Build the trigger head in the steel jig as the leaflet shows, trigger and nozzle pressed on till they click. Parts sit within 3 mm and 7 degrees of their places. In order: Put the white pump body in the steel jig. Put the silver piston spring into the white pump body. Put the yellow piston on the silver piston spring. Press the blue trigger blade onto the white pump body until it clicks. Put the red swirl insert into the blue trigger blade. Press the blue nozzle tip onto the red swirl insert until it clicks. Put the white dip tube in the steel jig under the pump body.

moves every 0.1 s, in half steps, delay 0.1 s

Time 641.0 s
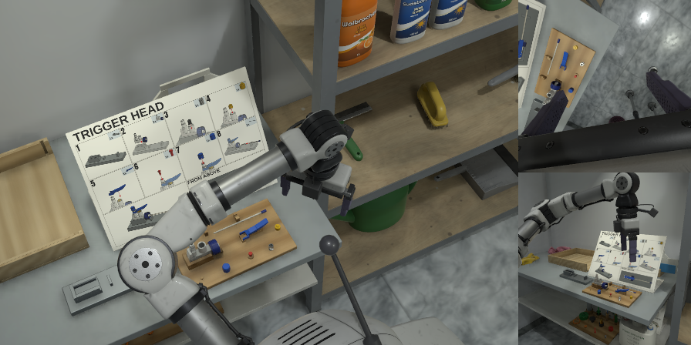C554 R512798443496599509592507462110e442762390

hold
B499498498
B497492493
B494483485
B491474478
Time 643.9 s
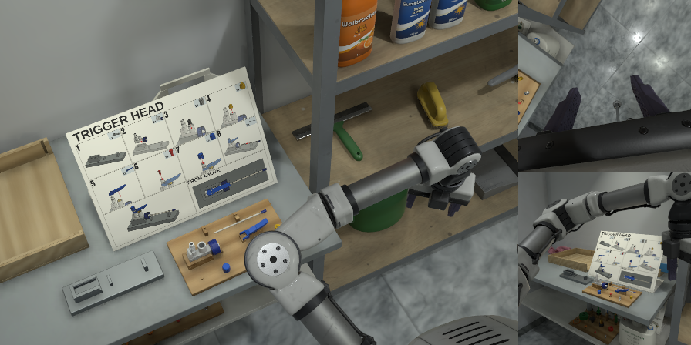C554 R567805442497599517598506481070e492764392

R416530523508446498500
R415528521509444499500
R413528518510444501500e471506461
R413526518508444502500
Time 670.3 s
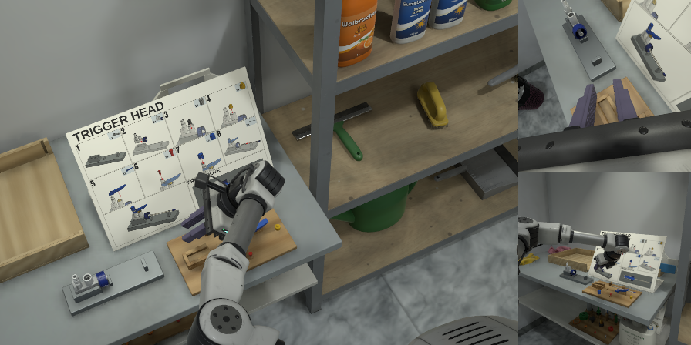C554 R446832448425566493490500599025e470777365

R602522545499518498500
R604522544500516500500
R605522541500516500500
R598520538500516500500
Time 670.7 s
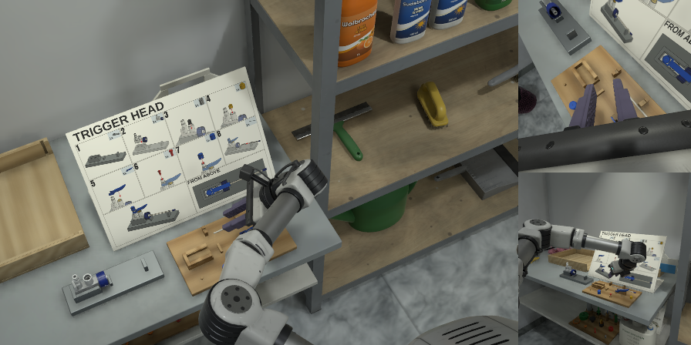C554 R468837458425566502502500600025e474779375

R588520532500516500500
R575518526500514500500
R566516522502510499500e524498534
R551516517499508498500e526482529
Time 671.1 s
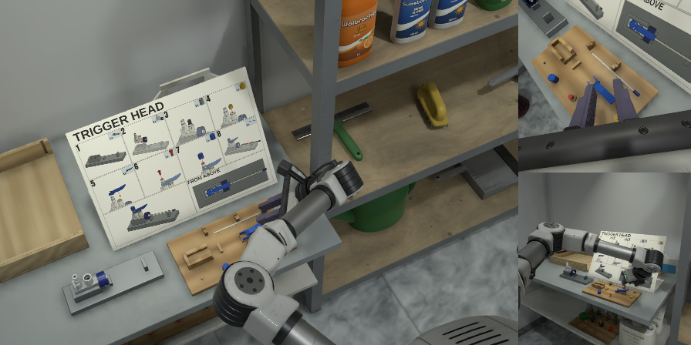C554 R486841464425566510513500599025e479781385

R537514511499506498500e521482520
R519510505500504500500e511494512
hold
hold
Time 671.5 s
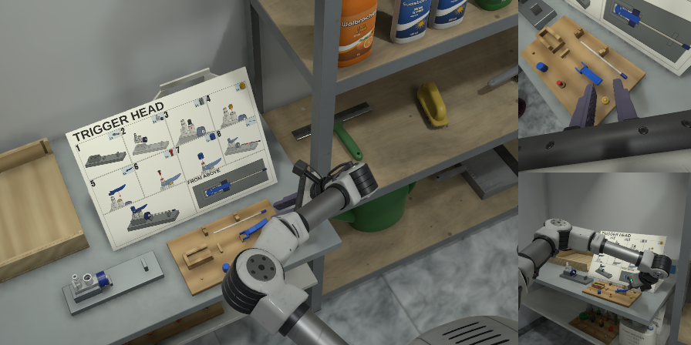C554 R492843466426566513517500599025e484779390

hold
R499514494499486498500
R497528488499474498500e515510522
R498536489500476500500e521502525
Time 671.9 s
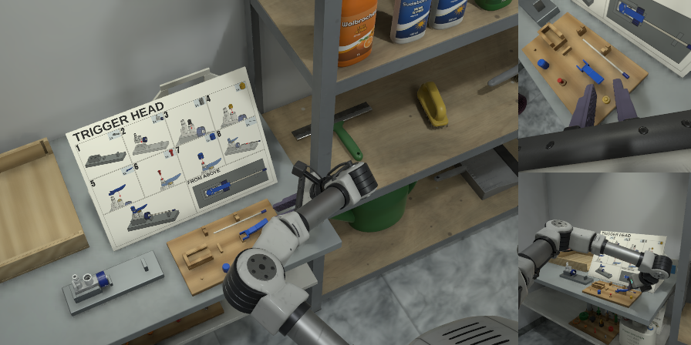C554 R492845465426566508510500599025e484780390

R499534494500482500500e516506521
R498530497500490500500
R499524498
R500514500
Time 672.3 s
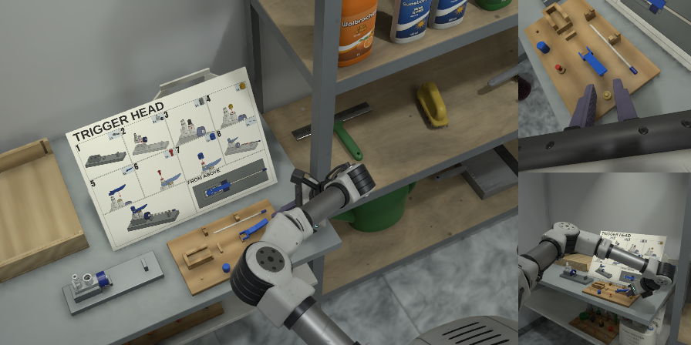C554 R492852464425566500499500600025e487781395

hold
hold
R500500500500500500484
hold
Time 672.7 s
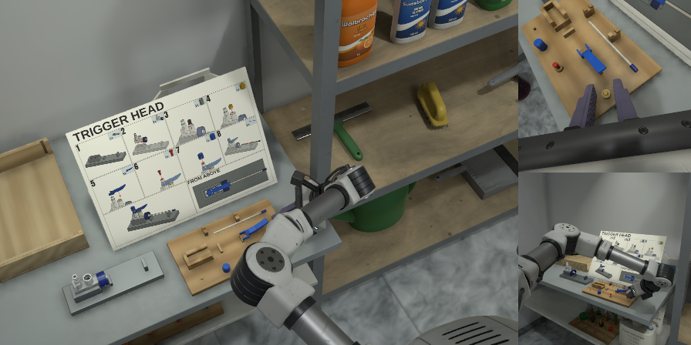C554 R492853464425566500500500600025e487783395

hold
hold
hold
hold
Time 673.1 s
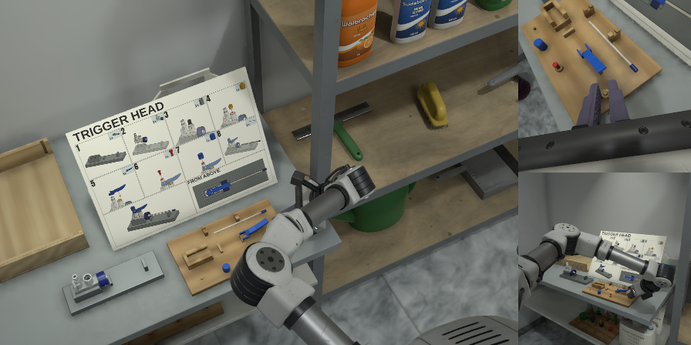C554 R492853464425566500499500600012e487783395

hold
R500500500500500500497
R500500500500500500497
R500500500500500500497
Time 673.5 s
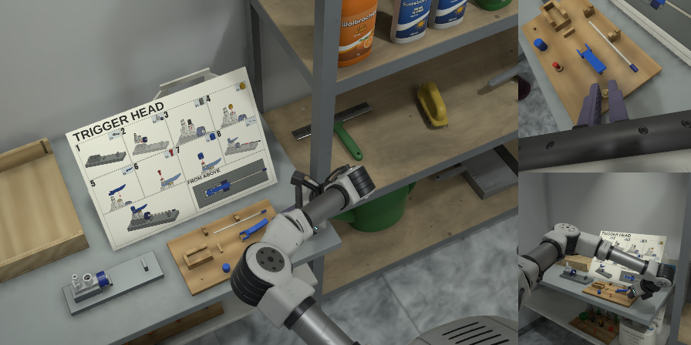C554 R492853464425566500499500600011e487783395

hold
R500496500
R499478498500498500500
R494454497500496500500
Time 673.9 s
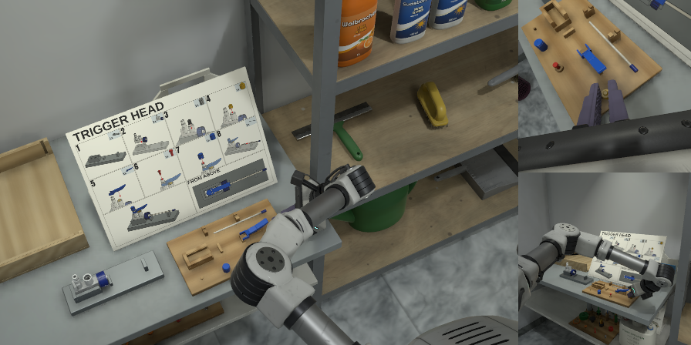C554 R492852464425566500499500600011e487782395

R477438488500494500500
R456434479500492500500
R429448465500488500500
R410466460500488500500
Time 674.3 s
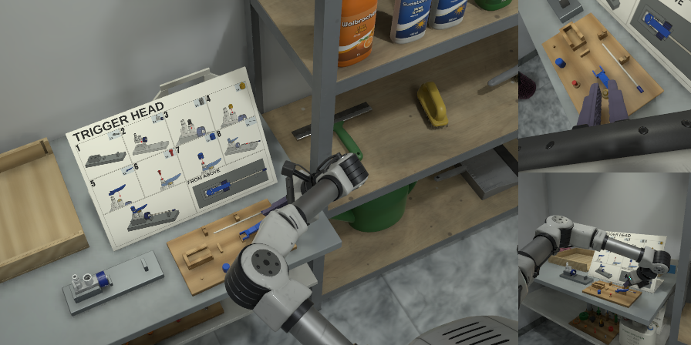C554 R485840461425566496495500600011e485776390

R399486457500486500500
R395494459500488500500
R394500460500488500500
R393500463500488500500
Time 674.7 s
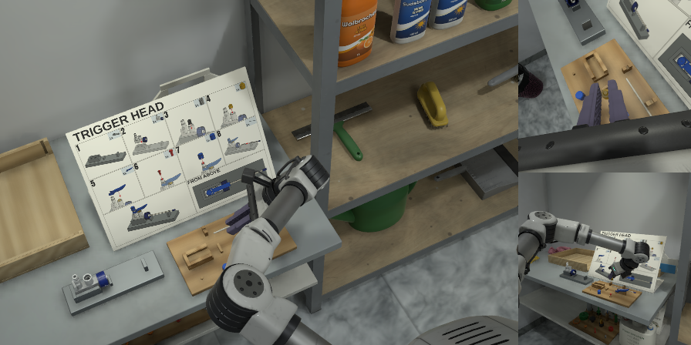C554 R464837452426566489485500599011e478772379

R392502465500488500500
R393500467500488500500
R393500467500488500500
R393498467501488502500
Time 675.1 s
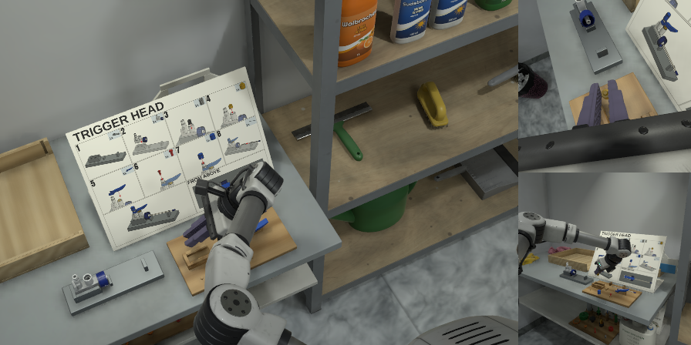C554 R442837445428567482476500597011e473773370

R393496467501488502500
R395494466500488500500
R394490464500488500500
R397488462500488500500
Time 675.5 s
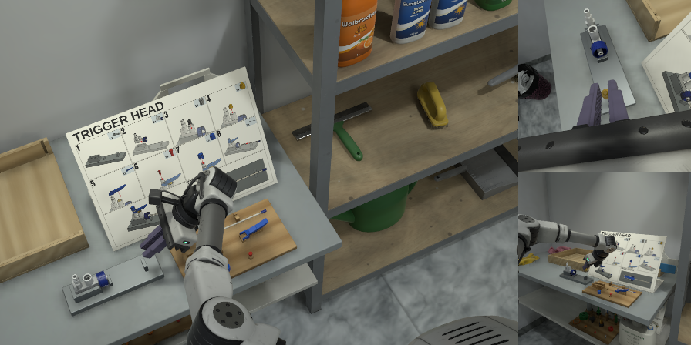C554 R420836438430567476468500595011e471775365

R407486464501488502500
R416486467501490502500
R430486471501492502500
R442488476500494500500
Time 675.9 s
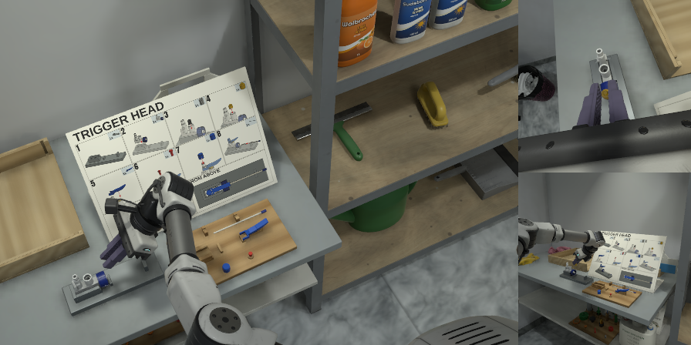C554 R401834430432567470460500592011e469778364

R457494481500496500500
R471500487
R484502493499498503500
R494500497
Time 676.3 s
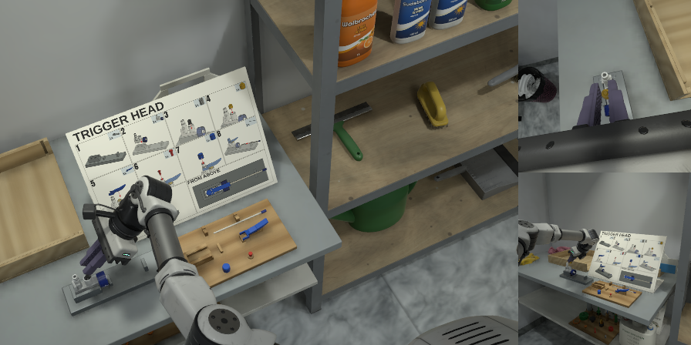C554 R393833427433567468458500591011e469779364

R500500500500500500500
hold
hold
hold
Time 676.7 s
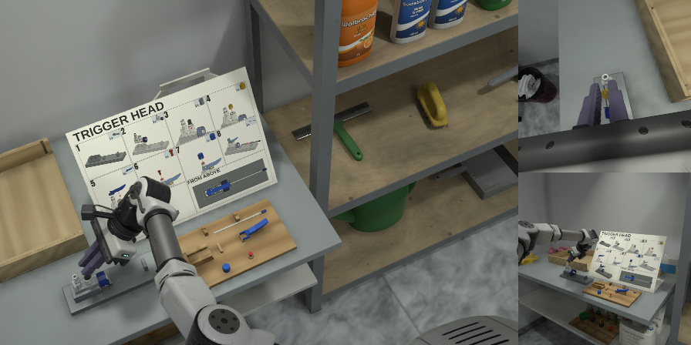C554 R392833426432566468457500590011e469780364

R498504501
R496506500
R495510499
R495510499
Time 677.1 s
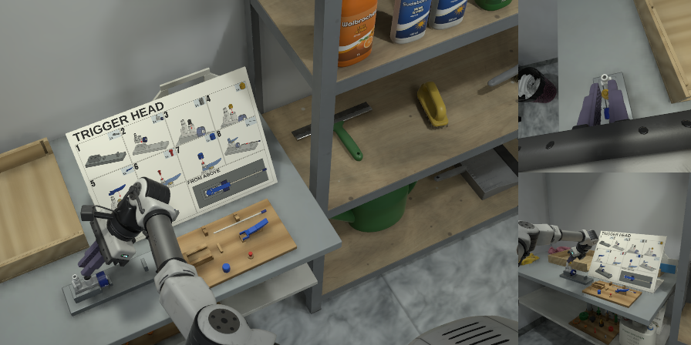C554 R392833426432566468457500590011e469780364

R496510498
R496508498
R496508498
R497510499
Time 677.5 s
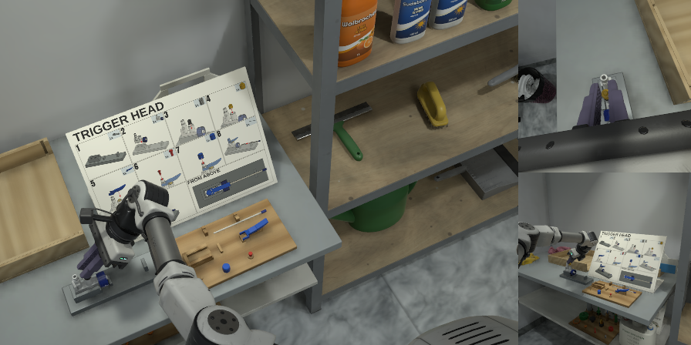C554 R391835426432566468457500590011e469781364

R498512501
R498512501
R497510499
R500510500
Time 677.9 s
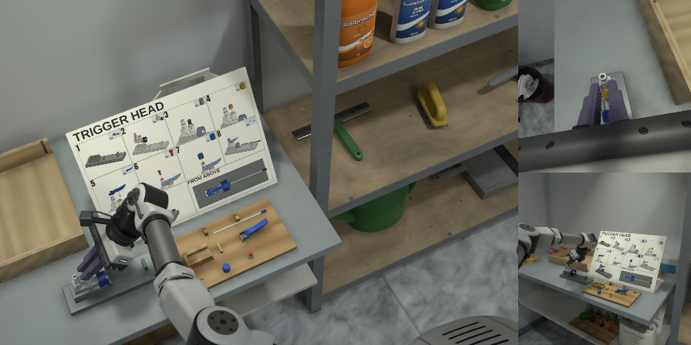C554 R390837426432566468457500590011e468783365

R500510500
R500510500
R500510500
R500510500
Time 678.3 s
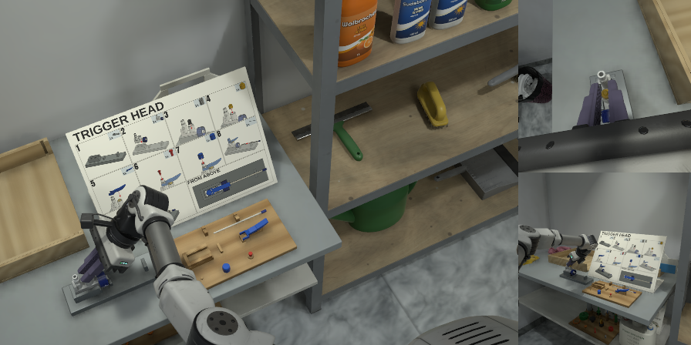C554 R390840426432566468457500590011e468784365

R500500500
hold
hold
hold
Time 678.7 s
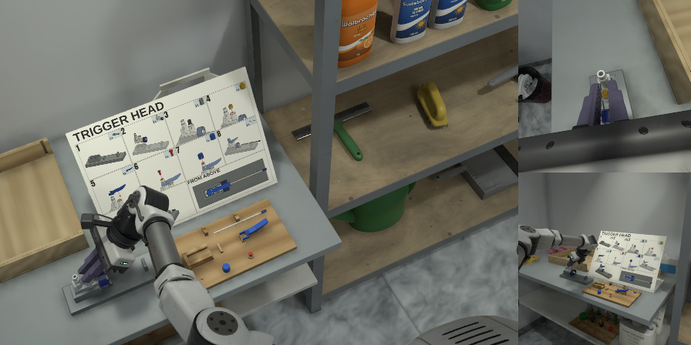C554 R390840426432566468457500590011e468784365

hold
hold
R500500500500500500508
hold
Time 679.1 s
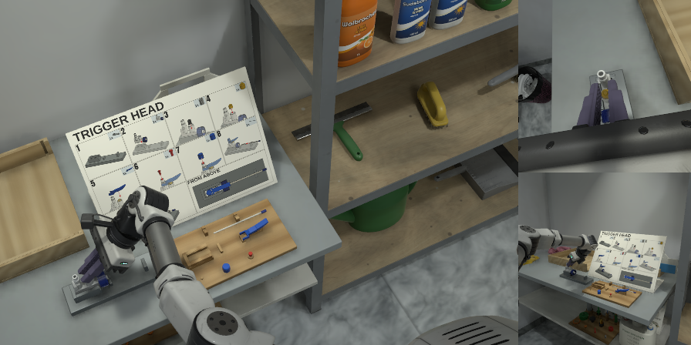C554 R390840426432566468457500590011e468784365

hold
hold
hold
hold
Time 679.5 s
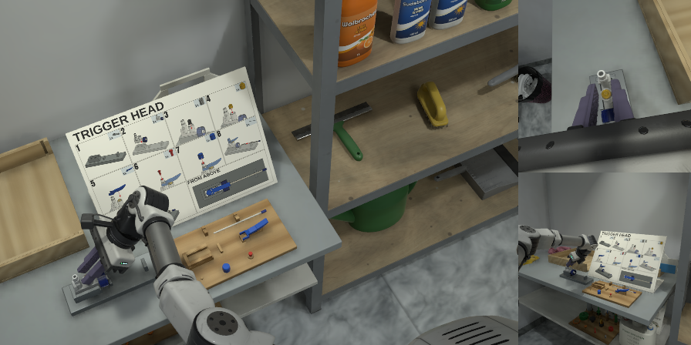C554 R390840426432566468457500590019e468784365

hold
R500484500
R500460500500500500513
R522450510502500499500
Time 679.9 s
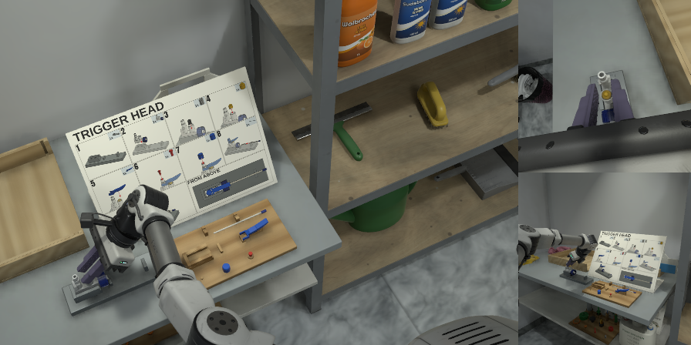C554 R390839426432566468457500590019e468783365

R554456522504500495500
R582476534503500494500
R596494539502498492500
R607508545504498491500
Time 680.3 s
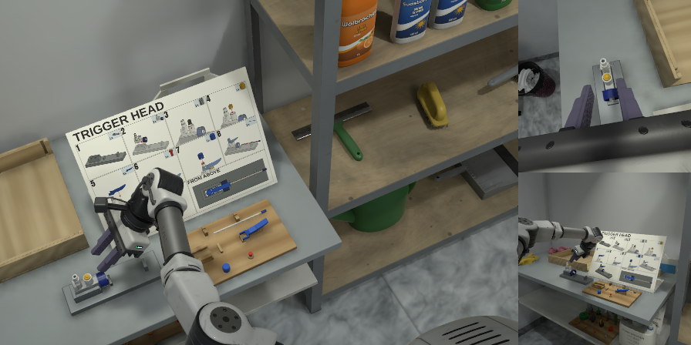C554 R402830431434569470457499590032e469777364

R608514544504498491500
R607518542504498491500
R607520542504498491500
R607522542504498491500
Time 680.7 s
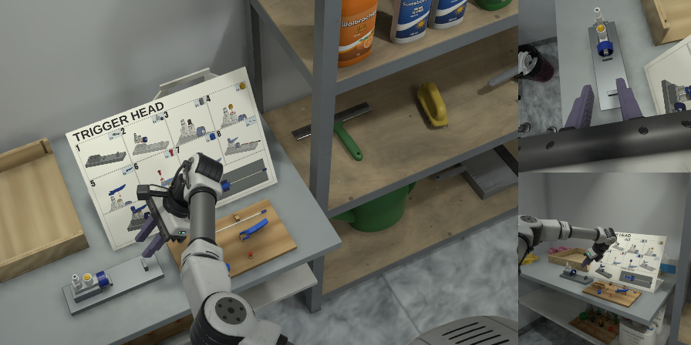C554 R424833440439574471456499590032e471776368

R607522542504500491500
R607522542504500491500
R606520543504498491500
R600518541502498492500
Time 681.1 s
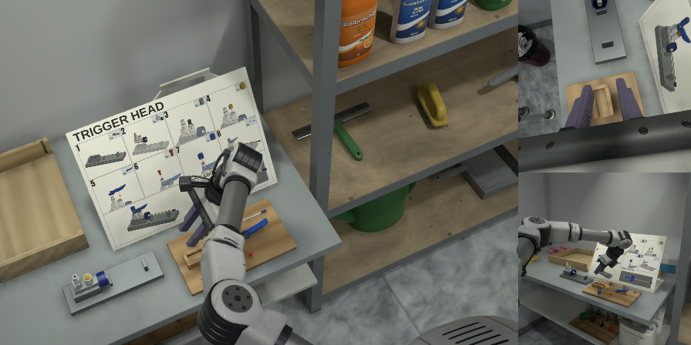C554 R447838448444578473456499590032e474777374

R592518539502500492500
R579516533502500492500
R567512528503498494500
R554510522502498496500e522488526
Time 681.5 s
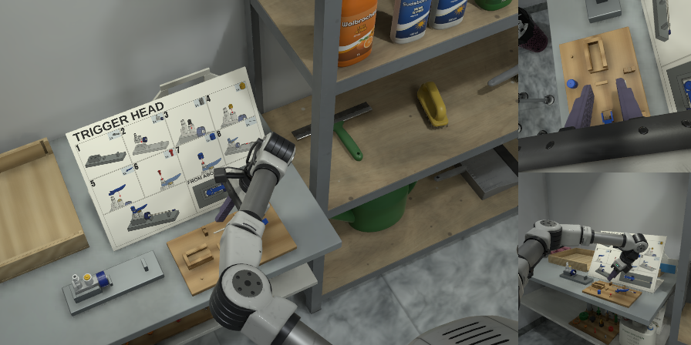C554 R465841456448582474455500589032e478779383

R542510517501500497500e521486525
R525506511501500497500e512492514
hold
hold
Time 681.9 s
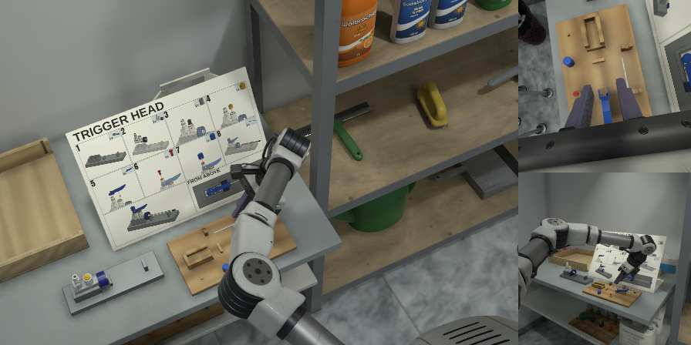C554 R473843459450583475455500589032e482778387

hold
R503512494
R507528489
R506538490
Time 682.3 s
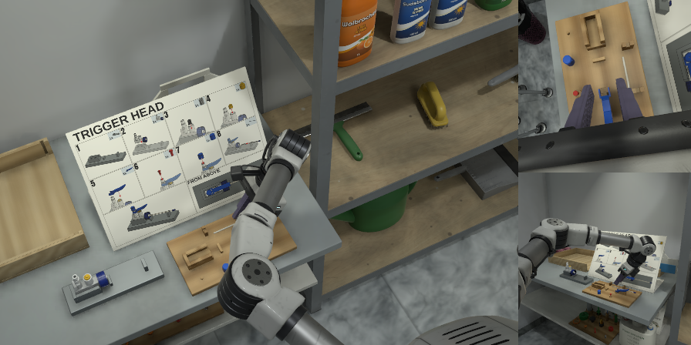C554 R473844458450583475455500589032e482778387

R502538496
R500530500
R500524500
hold
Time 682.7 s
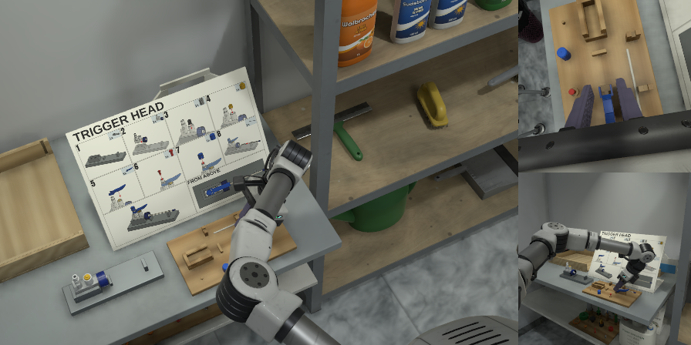C554 R474851458450583475455500589032e481782387

R500504500
hold
R500500500500502500477
hold
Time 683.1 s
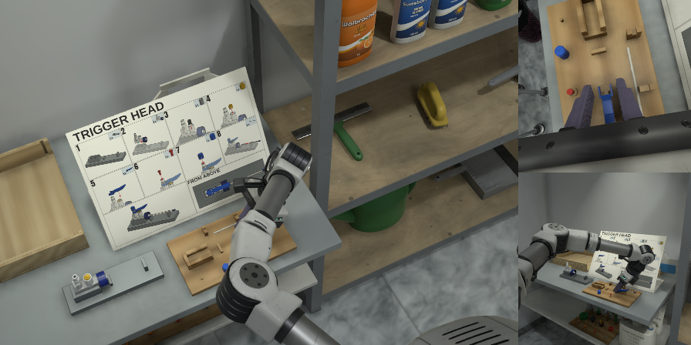C554 R473852458450583475455500589032e481782387

R500500500500500500500
hold
hold
hold
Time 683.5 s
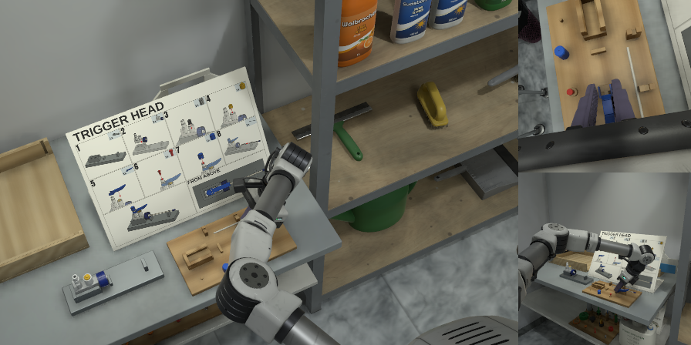C554 R473852458450583475455500589018e481782387

hold
hold
hold
hold
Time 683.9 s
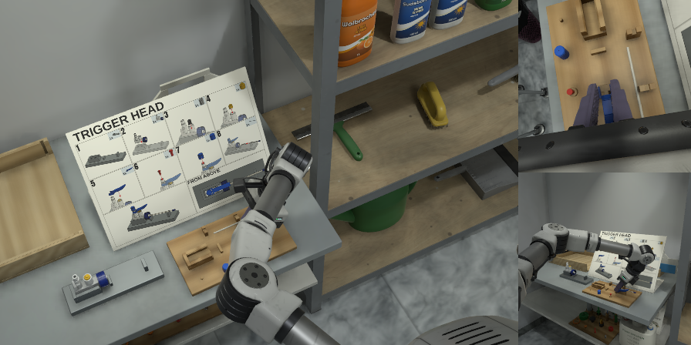C554 R473852458450583475455500589018e481782387

R497478499
R492454498
R472438488
R452438477
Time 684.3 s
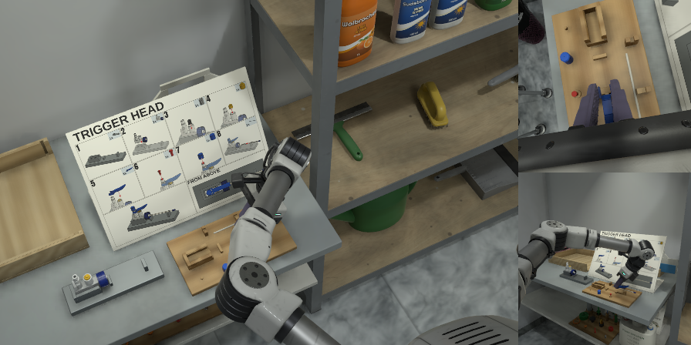C554 R472846457450583475455500589018e481780386

R429444469
R414454464
R406466457500502500500
R403476457
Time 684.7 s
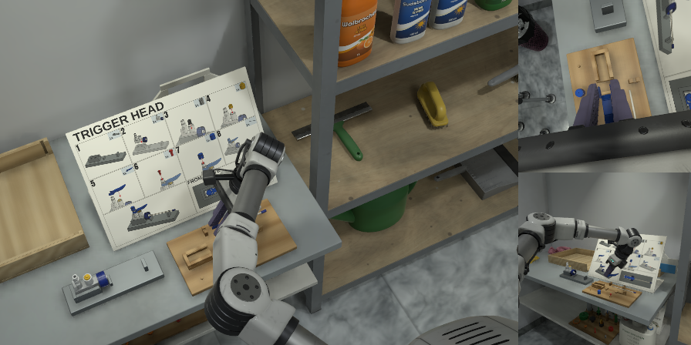C554 R457836451450583475455500589018e477774378

R401484456
R401492456
R400498454
R400500454
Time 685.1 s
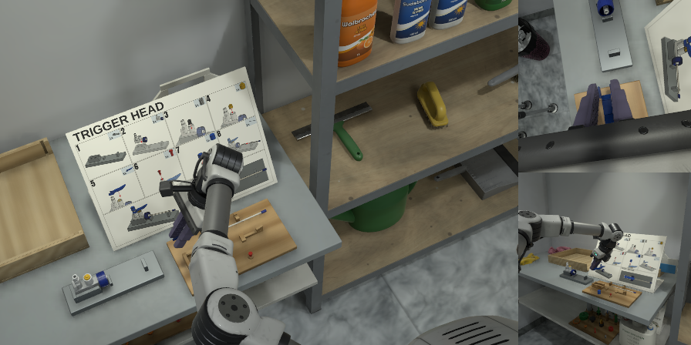C554 R437833441450583475456500590018e473772368

R399502457
R398504460501502502500
R397504462
R399502466
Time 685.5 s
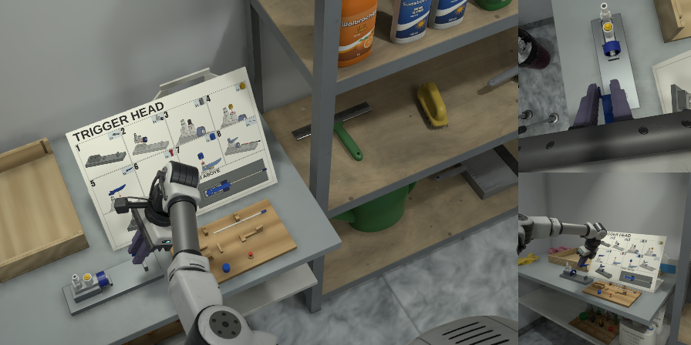C554 R415833432450583476456500590018e470774361

R407500471
R414500476
R427498482
R439496487
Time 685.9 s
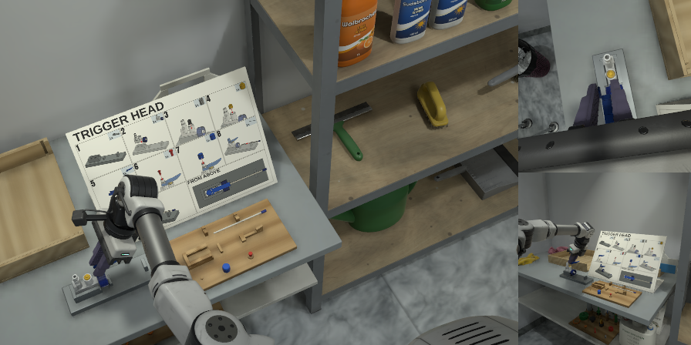C554 R396833426450583476456500590018e468778361

R456498491
R466498494
R483500498
hold
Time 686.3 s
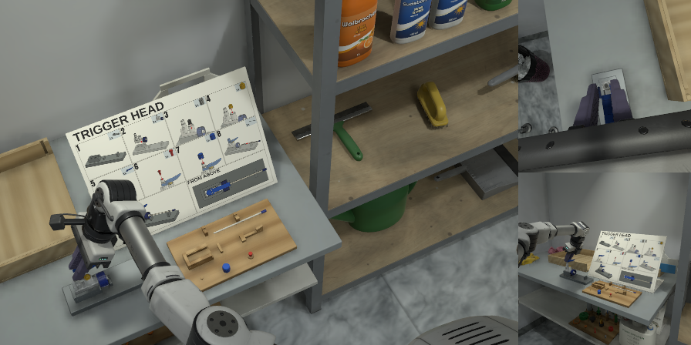C554 R387833424450583476457500590018e468781364

hold
R500500500500502500500
hold
hold
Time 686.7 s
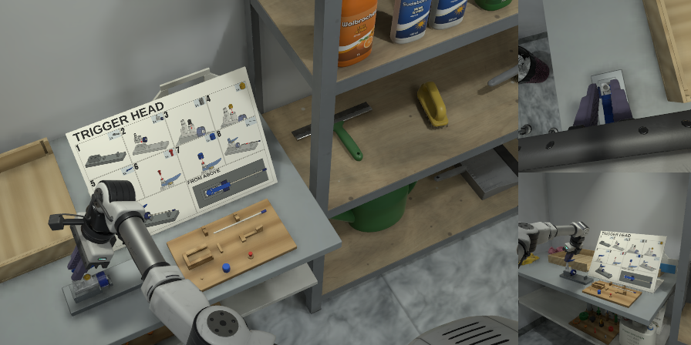C554 R387833424449583476457500590018e469781364

R500500500
R499502498
R497506499
R497510499
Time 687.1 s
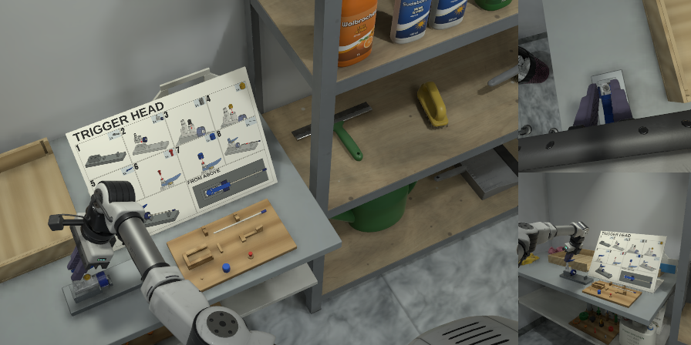C554 R387833424449583476457500590018e468781364

R500512500
R500510500
R500510500
R500512500
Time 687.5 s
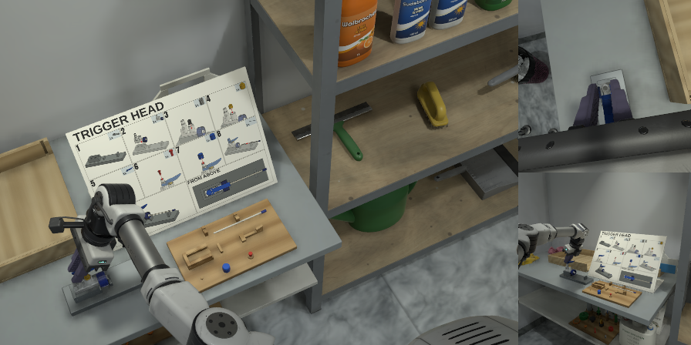C554 R387835424449583476457500590018e468782364

R500512500
R500510500
R500510500
R500512500
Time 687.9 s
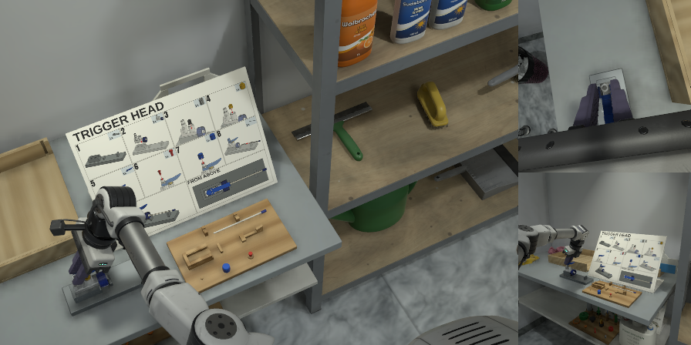C554 R387838424449583476457500591018e468783364

R500512500
R500512500
R500510500
R500508500
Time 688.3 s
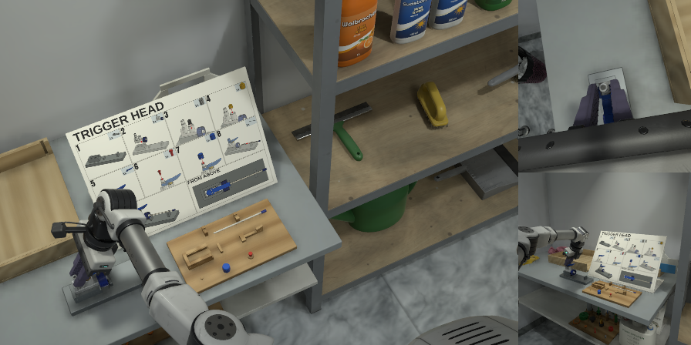C554 R387840424449583476457500590018e468784364

hold
hold
R500500500
hold
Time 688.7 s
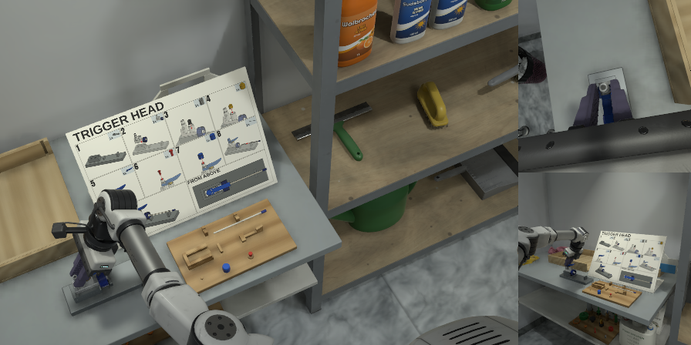C554 R387840424449583476457500590018e468785364

hold
hold
R500502500500500500515
R500502500500500500512
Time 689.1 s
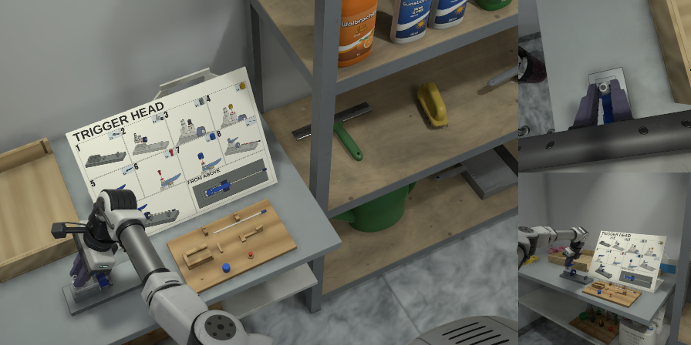C554 R387840424449583476457500590018e468784364

hold
hold
hold
hold
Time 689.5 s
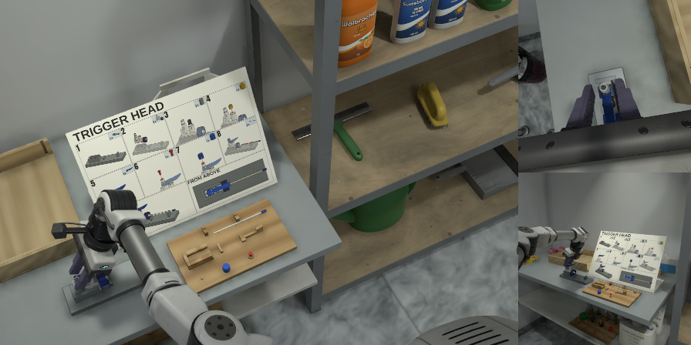C554 R387840424449583476457500590030e468785364

R500492500
R500474500
R511458503498500501492
R541452511498502504500
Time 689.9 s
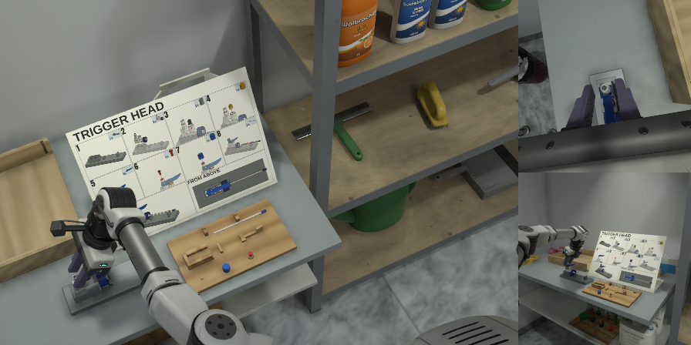C554 R387837424449583476457500591030e468784364

R568458518499506505500
R589472522497508506500
R600484525497508506500
R606492527497508506500
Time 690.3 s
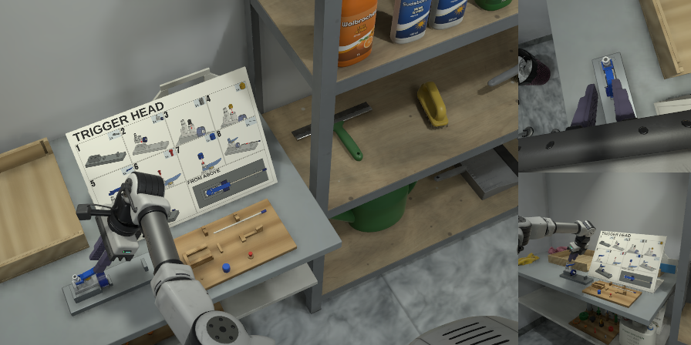C554 R402829428445580477462500592022e469775359

R606496527497508506500
R606502527496508505500e501498502
R607506528496508505500e500508507
R606512527497508506500e503504517
